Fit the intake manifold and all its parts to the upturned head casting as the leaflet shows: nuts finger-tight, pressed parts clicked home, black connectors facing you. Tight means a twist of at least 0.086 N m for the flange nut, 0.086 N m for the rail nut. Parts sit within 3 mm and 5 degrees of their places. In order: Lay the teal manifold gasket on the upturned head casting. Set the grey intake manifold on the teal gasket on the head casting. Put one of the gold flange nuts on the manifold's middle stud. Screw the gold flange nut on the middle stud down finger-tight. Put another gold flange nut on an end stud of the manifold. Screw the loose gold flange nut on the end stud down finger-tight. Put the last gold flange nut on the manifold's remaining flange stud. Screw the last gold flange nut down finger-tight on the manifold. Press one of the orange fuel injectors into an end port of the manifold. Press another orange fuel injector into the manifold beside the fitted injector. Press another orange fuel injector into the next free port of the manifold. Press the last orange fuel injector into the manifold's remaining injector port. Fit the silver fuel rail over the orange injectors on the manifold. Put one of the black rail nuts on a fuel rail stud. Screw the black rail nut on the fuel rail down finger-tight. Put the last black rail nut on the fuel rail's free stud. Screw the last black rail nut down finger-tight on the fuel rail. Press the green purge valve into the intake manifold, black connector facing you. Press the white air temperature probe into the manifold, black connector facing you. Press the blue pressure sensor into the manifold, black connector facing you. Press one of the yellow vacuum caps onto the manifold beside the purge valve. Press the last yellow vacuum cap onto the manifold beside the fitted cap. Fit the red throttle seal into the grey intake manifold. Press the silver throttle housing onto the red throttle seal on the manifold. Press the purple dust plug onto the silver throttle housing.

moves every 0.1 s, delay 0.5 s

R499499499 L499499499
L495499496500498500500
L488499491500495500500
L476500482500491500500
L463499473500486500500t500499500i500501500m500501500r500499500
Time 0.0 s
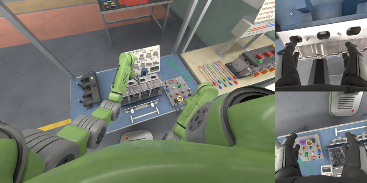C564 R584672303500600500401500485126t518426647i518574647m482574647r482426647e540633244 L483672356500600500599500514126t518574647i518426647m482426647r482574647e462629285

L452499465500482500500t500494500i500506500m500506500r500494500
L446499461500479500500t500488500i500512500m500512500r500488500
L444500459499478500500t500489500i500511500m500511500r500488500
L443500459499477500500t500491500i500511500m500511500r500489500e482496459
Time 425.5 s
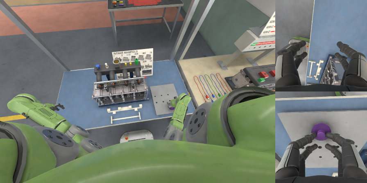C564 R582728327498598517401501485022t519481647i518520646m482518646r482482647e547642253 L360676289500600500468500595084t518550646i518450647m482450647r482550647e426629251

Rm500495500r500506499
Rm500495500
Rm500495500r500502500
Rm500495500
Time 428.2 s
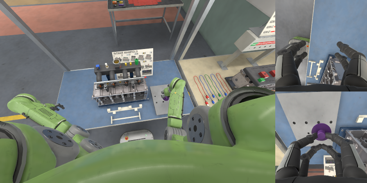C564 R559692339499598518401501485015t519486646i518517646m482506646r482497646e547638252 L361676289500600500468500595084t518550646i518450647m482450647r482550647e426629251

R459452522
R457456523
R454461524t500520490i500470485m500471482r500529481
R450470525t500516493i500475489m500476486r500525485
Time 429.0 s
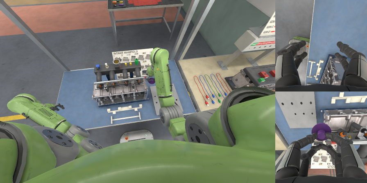C564 R523653358498598517401501486015t519486646i518517646m482506646r482497646e541626277 L361676289500600500468500595084t518550646i518450647m482450647r482550647e426629251

R444484529t500524488i500467482m500467478r500533477
R444485529t500526486i500463479m500465475r500536473
R445487528
R448491527
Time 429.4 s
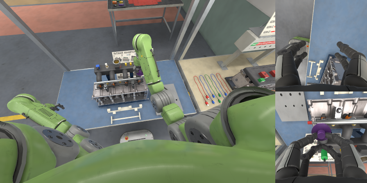C564 R500643369499599517401501486016t519485646i518517646m482506646r482496646e530616293 L361676289500600500468500595084t518550646i518450647m482450647r482550647e426629251

R454496524
R467499517
R480500511
R491500505
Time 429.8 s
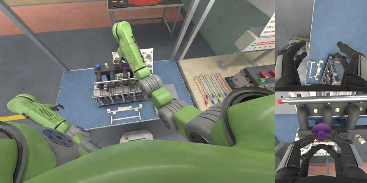C564 R476637382499599516401501486015t519486646i518517646m482506646r482497646e516604307 L361676289500600500468500595084t518550646i518450647m482450647r482550647e426629250

R498500502
Rt500523488i500467482m500468479r500533477
Rt500517493i500475489m500476486r500525485
Rt500511496i500483494m500483492r500517491
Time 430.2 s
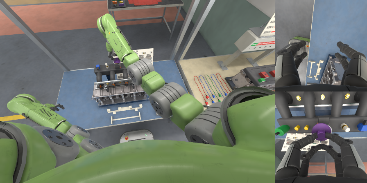C564 R459636390499599516401501486015t519486646i518517646m482506646r482497646e504588316 L361677289500600500468500595084t518550646i518450647m482450647r482550647e427629250

Ri500483493
Rt500512495
Rr500518490
R503499498
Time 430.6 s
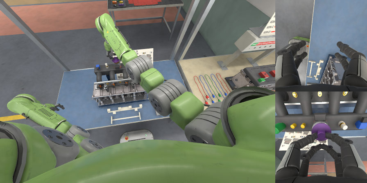C564 R457636392498598517401500486015t519486646i518517646m482506646r482497646e502585318 L361676289500600500468500595084t518550646i518450647m482450647r482550647e426629250

R504499498
hold
hold
hold
hold
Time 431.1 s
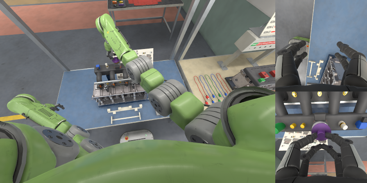C564 R457636392498598517401500486016t519485646i518517646m482507646r482496646e502585317 L361677289501600500468500595084t518550646i518450647m482450647r482550647e427629250

hold
hold
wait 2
R501501498
R501503499
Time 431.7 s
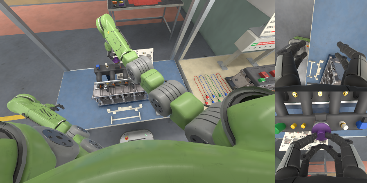C564 R457636392498598518401500486016t519485646i518517646m482507646r482496646e502586317 L361676289500600500468500595084t518550646i518450647m482450647r482550647e426629250

R502507499
R502510499
R502511498
R502510498t500514494i500482493m500481490r500520489
R502510498
R502512498t500517492i500478490m500477487r500523486
Rt500519491i500474488m500473484r500527483
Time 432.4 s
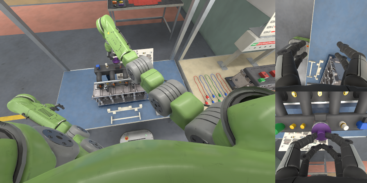C564 R457638392498598518401500486016t519485646i518517646m482507646r482496646e502586317 L361676289500600500468500595084t518550646i518450647m482450647r482550647e426629250

Rt500522489i500471486m500470481r500530480
R501510498t500524488i500467482m500467478r500533477
R501507498t500526486i500464479m500464474r500536473
R501504498
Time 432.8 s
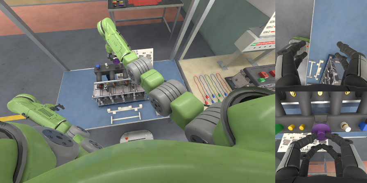C564 R457640393498598518401500485016t519485646i518517646m482507646r482496646e502587318 L361676289500600500468500595084t518550646i518450647m482450647r482550647e426629251

R501500498m500465475
R501498498
R501496498
hold
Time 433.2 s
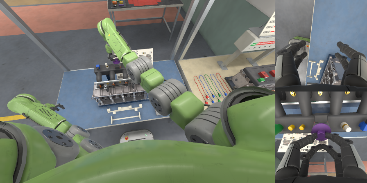C564 R457641393498598518401500486015t518485646i518517645m482506646r482497646e502586319 L361676289500600500468500595084t518550646i518450647m482450647r482550647e426629251

hold
Rt500520491i500472486m500472483r500528482
Rt500507497i500490496m500490495r500511495
Rt500499500i500501500m500501500r500499500
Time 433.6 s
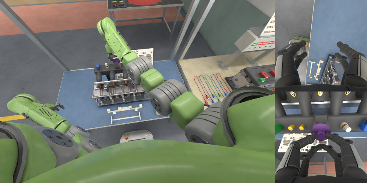C564 R457641392498599517401501485015t518485645i518516645m482506646r482497646e502587317 L361676289501600500468500595084t518550646i518450647m482450647r482550647e426629250

Rm500501500
Rt500499500i500502500m500501500r500498500
Rt500499499i500502500m500501499r500498499
Rt500495499i500506500m500506499r500494499
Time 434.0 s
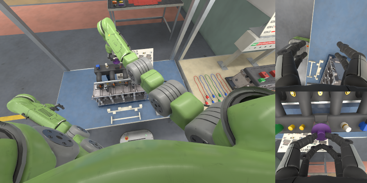C564 R457640392498598517401500485016t519485646i518516645m482506646r482496646e502587317 L361676289500600500468500595084t518550646i518450647m482450647r482550647e426629250

Rt500492500i500507501m500513500r500486500
Ri500505501m500513501r500485501
Rt500498501i500501501
R502498498t500499500i500502500m500507500r500491500
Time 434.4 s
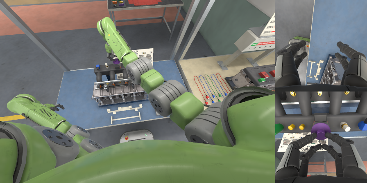C564 R457640392498598518401500485021t519482646i518519646m482509646r482494647e502587317 L361676289500600500468500595084t518550646i518450647m482450647r482550647e426629250

R502493498t500493500i500507500m500510500r500489500
R502487498t500488500i500513500m500514500r500485500
R503477498t500489500m500512500r500488500
R506469498
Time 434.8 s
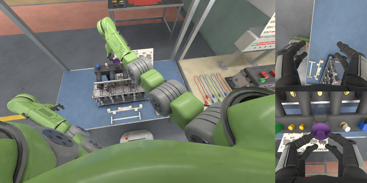C564 R457640392498598518401500486035t519474646i518525647m482521646r482479647e502587317 L361676289501600500468500595084t518550646i518450647m482450647r482550647e426629250

R516469498
R528476497
R545489496r500499500
R559498496
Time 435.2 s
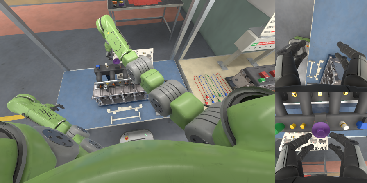C564 R457636392498598518401500485052t519466646i518533647m482532646r482467647e502586317 L361676289500600500468500595084t518550646i518450647m482450647r482550647e426629250

R567505495
R569506495
R570507495
R569507495
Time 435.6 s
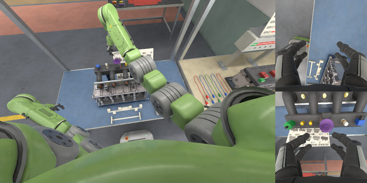C564 R465625392497598518401500485060t519462646i518537647m482537646r482463647e505585317 L361677289501600500468500595084t518550646i518450647m482450647r482550647e427629250

R569507496
R569507496
R566507496
R559506496
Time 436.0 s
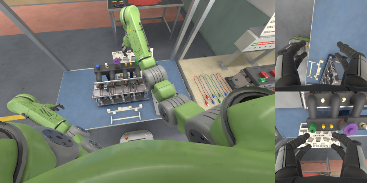C564 R491626390497598518401499485060t519462646i518538647m482537646r482462647e519596314 L361676289501600500468500595084t518550646i518450647m482450647r482550647e426629250

R544504497
R528503497
R513501498
hold
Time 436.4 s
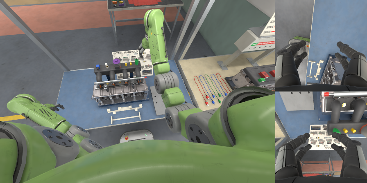C564 R520629389497598518401500485060t519462646i518538647m482537646r482462647e534602311 L361676289501600500468500595084t518550646i518450647m482450647r482550647e426629251

R501500499
hold
hold
hold
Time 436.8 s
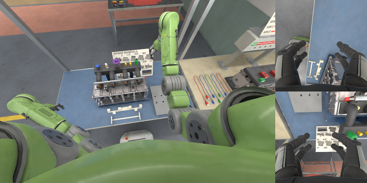C564 R535631388497598518401500485060t519462646i518538647m482537646r482462647e542604308 L360676289500600500468500595084t518550646i518450647m482450647r482550647e425629251

hold
R500500499
hold
hold
hold
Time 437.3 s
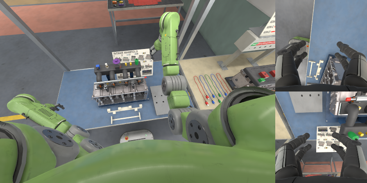C564 R536631388498598518401500486060t519462646i518538647m482537646r482462647e543604308 L361676289500600500468500595084t518550646i518450647m482450647r482550647e426629251

hold
hold
hold
hold
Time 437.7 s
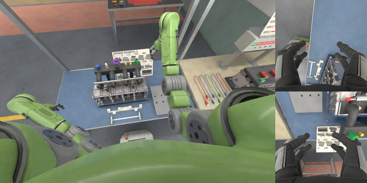C564 R536631388498598517401500486060t519462646i518538647m482537646r482462647e542604309 L361676289500600500468500595084t518550646i518450647m482450647r482550647e426629251

hold
hold
hold
hold
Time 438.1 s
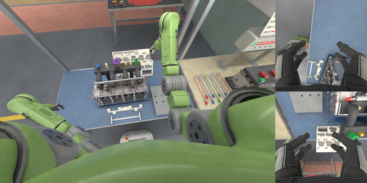C564 R536631388498598517401500486060t519462646i518538647m482537646r482462647e543604308 L361676289500600500468500595084t518550646i518450647m482450647r482550647e426629251

hold
hold
hold
hold
